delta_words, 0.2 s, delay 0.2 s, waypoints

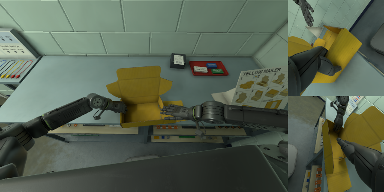R 163 533 201, 2 100 -2, -84 3 54, 25, tips 46 87 63, 22 120 81, 4 129 85, -15 123 81, -34 103 71. L -138 626 293, 4 98 21, -100 3 5, 3, tips 14 -32 104, 17 -48 105, 4 -47 105, -10 -46 101, -23 -45 91. Base. Head -7 56. Camera 1458, 0 83 55, 100 0 0

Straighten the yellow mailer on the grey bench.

R right 0 open 1t501499499i498500500m500500500r500500501l501501500 L left 1 down 1 away 2 cw 6 close 3t501468482i499521490m499509495r501503498l500501500 B500500500
